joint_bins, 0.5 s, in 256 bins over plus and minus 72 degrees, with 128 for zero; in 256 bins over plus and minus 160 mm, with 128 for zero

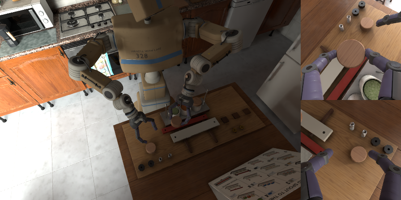R joints 107 23 -114 85 -38 3 -157, 567 -96 140, 44 43 -79, 69 -72 -1, 71, tips 0 -44 146, 0 43 146. L joints 109 23 -107 99 -45 -10 -144, 524 56 165, 49 -42 -76, -66 -75 0, 51, tips 0 34 146, 0 -34 146. Torso joints 525. Base. Camera 924 -92 963, -57 3 -82, 16 98 -7

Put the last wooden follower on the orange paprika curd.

116 125 125 115 138 124 123 145 128 128 128 128 128 128 137 139 128 161 122 118 147 73 128 128 128 128 128 128 127 128 128 128
